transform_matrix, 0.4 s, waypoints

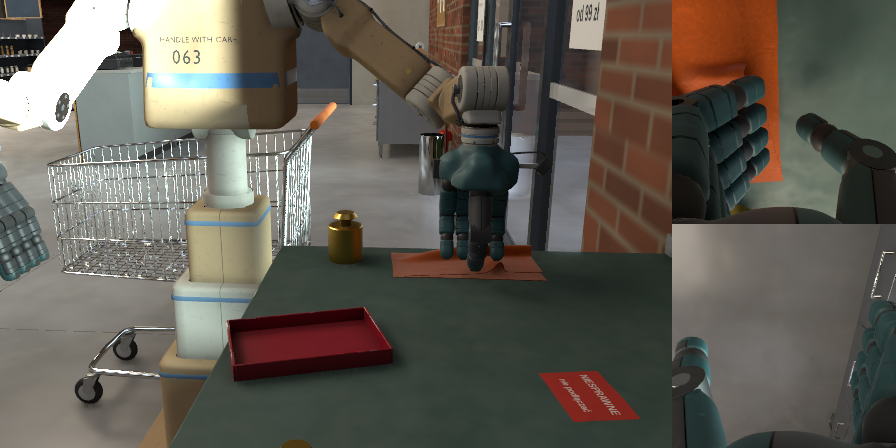R 662 -242 77, 0 0 -100, 0 100 0, 156, tips 0 -96 181, 43 93 184, 14 93 184, -14 93 184, -43 93 184. L 516 555 53, 4 0 -100, 100 0 4, 30, tips 0 27 180, 43 -29 184, 14 -29 184, -14 -29 184, -43 -29 184. Camera 1566 424 401, -96 -9 -28, -9 100 -1
right matrix: -1.000 0.000 -0.002 0.662 0.000 1.000 -0.003 -0.242 0.002 -0.003 -1.000 0.077; gripper: 0.156; thumb: 0.000 -0.096 0.181; index: 0.043 0.093 0.184; middle: 0.014 0.093 0.184; ring: -0.014 0.093 0.184; little: -0.043 0.093 0.184
left matrix: 0.002 0.999 0.039 0.516 1.000 -0.002 -0.004 0.555 -0.004 0.039 -0.999 0.053; gripper: 0.030; thumb: 0.000 0.027 0.180; index: 0.043 -0.029 0.184; middle: 0.014 -0.029 0.184; ring: -0.014 -0.029 0.184; little: -0.043 -0.029 0.184

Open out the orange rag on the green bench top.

right matrix: -1.000 0.000 -0.001 0.662 0.000 1.000 -0.002 -0.241 0.001 -0.002 -1.000 0.077
left matrix: 0.002 0.999 0.038 0.517 1.000 -0.002 -0.005 0.553 -0.005 0.038 -0.999 0.049; gripper: 0.012; thumb: 0.000 0.011 0.174; index: 0.043 -0.021 0.181; middle: 0.014 -0.021 0.181; ring: -0.014 -0.021 0.181; little: -0.043 -0.021 0.181
